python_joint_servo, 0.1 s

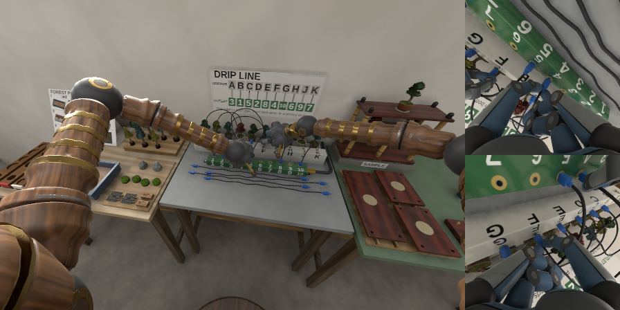R joints 35 94 -109 89 81 -26 18, 886 -40 106, 51 50 -70, 50 49 71, 0, tips 0 33 125, 11 3 177, 0 -27 67, -11 3 177. L joints 29 101 -120 112 36 -61 107, 787 73 73, 71 -3 -70, -70 2 -71, 0, tips 0 -32 124, 11 -4 178, 0 27 67, -10 -3 177. Torso joints 228. Base. Camera 118 13 698, 72 12 -68, 16 -99 0
right.servo_j([0.614, 1.635, -1.908, 1.556, 1.407, -0.456, 0.307])
right.gripper.move(0.000)
right.move_thumb(0.000, 0.033, 0.125)
right.move_index(0.011, 0.003, 0.177)
right.move_middle(0.000, -0.027, 0.067)
right.move_ring(-0.011, 0.003, 0.177)
left.servo_j([0.503, 1.758, -2.087, 1.961, 0.629, -1.064, 1.868])
left.gripper.move(0.000)
left.move_thumb(0.000, -0.032, 0.124)
left.move_index(0.011, -0.004, 0.178)
left.move_middle(0.000, 0.027, 0.067)
left.move_ring(-0.010, -0.003, 0.177)
torso.move(0.228)
base.move(0.000, 0.000, 0.000)

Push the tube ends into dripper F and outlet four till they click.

right.servo_j([0.611, 1.614, -1.912, 1.537, 1.437, -0.456, 0.258])
right.move_thumb(0.000, 0.035, 0.121)
right.move_index(0.002, -0.001, 0.172)
right.move_middle(0.001, 0.008, 0.026)
right.move_ring(-0.002, 0.000, 0.172)
left.servo_j([0.501, 1.732, -2.098, 1.949, 0.611, -1.063, 1.869])
left.move_thumb(0.000, -0.034, 0.119)
left.move_index(0.002, 0.001, 0.173)
left.move_middle(0.001, -0.008, 0.026)
left.move_ring(0.001, 0.000, 0.171)
